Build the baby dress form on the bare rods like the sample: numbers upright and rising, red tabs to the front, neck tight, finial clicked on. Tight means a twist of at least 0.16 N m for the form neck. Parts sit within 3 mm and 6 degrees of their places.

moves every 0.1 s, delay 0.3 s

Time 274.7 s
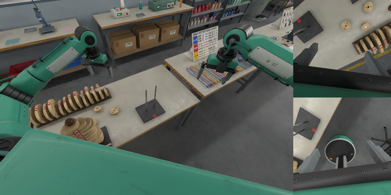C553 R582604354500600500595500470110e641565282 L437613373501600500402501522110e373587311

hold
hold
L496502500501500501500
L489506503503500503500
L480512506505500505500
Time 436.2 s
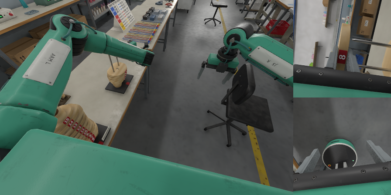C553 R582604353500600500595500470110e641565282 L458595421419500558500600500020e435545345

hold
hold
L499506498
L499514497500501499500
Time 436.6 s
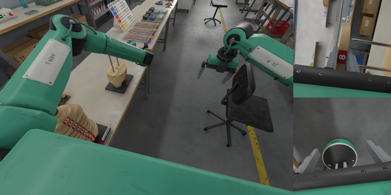C553 R582604353500600500595500470110e641565282 L457595421419499558499600500020e435546345

L499519498
L499520499
L499525499
L500532499
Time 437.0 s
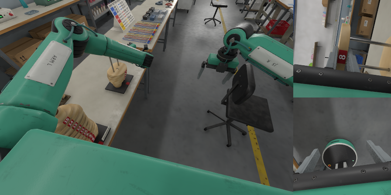C553 R582604353500600500595500470110e641565282 L457599421419500559500600500020e435547345

L499540499
L499546499
L500544499
L500538499
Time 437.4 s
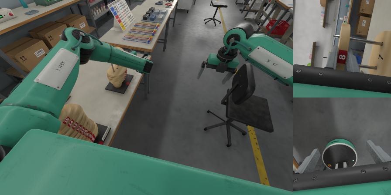C553 R582604353500600500595500470110e641565282 L457612421419500558500600500020e437555346

L500528499
L499519499
L499509499
hold
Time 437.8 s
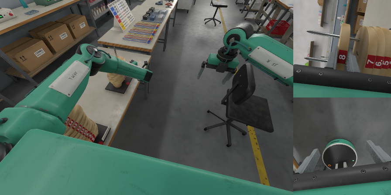C553 R582604353500600500595500470110e641565282 L457630421419500558500600500020e443569345

hold
hold
L499498499500500500515
L499498499500500500506
hold
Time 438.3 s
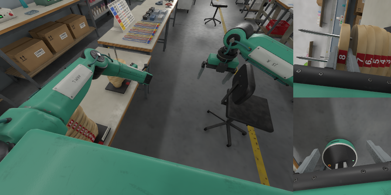C553 R582604353500600500595500470110e641565282 L457634421419501558501600500020e444573345

L499499499501500501500
L504499498
L512499495
L522499492
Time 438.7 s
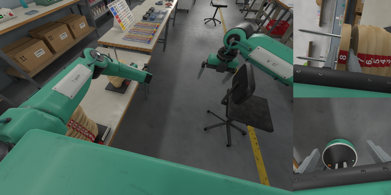C553 R582604353500600500595500470110e641565282 L457634421419501558501600499026e444573345

L531499489
L527497489
L517495490500500500500
L505493487497500497500
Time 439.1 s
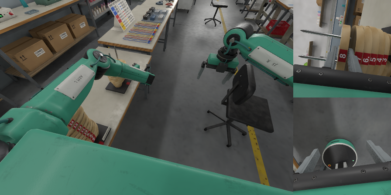C553 R582604353500600500595500470110e641565282 L463634419419501559501600500026e448573344

L494487483494499494500
L485480477492499492500
L479475470490499491500
L475472466488499489500e455455501
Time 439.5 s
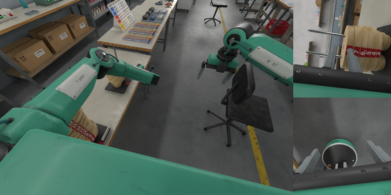C553 R582604353499600500595501470110e640565282 L468632414419504559503600497026e450572344

L472470463487499488500e453452496
L470470461487500488500e448460491
L469473461486500489500e443473486
L468473462486500489500e442475481
